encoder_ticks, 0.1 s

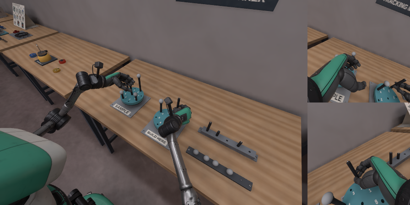R joints 100 50 -74 99 -141 56 -58, 736 -149 107, 56 61 -55, 74 -67 1, 7, tips 15 36 124, 23 58 125, 6 57 125, -10 43 55, -22 42 51. L joints 81 31 -30 109 39 -85 94, 657 93 199, 42 -70 -58, -85 -52 1, 52, tips 15 -14 125, 21 -80 126, 4 -81 125, -12 -81 122, -27 -83 109. Torso joints 112. Base. Camera 273 -346 652, 56 43 -71, 59 -81 -3
3191,2616,1209,3179,445,2683,1385,7,15,36,124,23,58,125,6,57,125,-10,43,55,-22,42,51,2965,2402,1706,3286,2490,1083,3119,52,15,-14,125,21,-80,126,4,-81,125,-12,-81,122,-27,-83,109,112,0,0,2048

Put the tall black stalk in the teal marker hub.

3185,2617,1207,3180,437,2678,1390,0,16,45,122,23,54,124,6,52,123,-10,44,55,-22,42,51,2965,2402,1706,3286,2490,1083,3119,52,15,-13,125,21,-80,126,4,-80,126,-12,-81,122,-27,-83,109,112,0,0,2048
